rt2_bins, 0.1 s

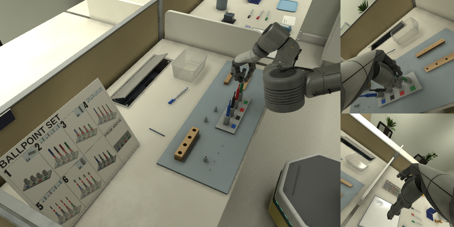R 604 -320 417, 0 0 -100, 100 0 0, 104, tips 9 -10 133, 25 112 135, 7 113 135, -11 113 131. L 570 112 136, -16 0 -99, -98 -8 16, 5, tips 17 -40 134, 26 -60 135, 7 -62 134, -11 -43 68. Base. Camera 395 1125 865, 33 -65 -69, -89 -46 1

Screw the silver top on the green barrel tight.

0 128 128 128 128 128 128 0 128 128 128 128 128 128 128 128 128 128 128 128 128 128 128 128 128 85 255 128 129 129 128 128 128 128 128 128 128 128 127 128 128 128
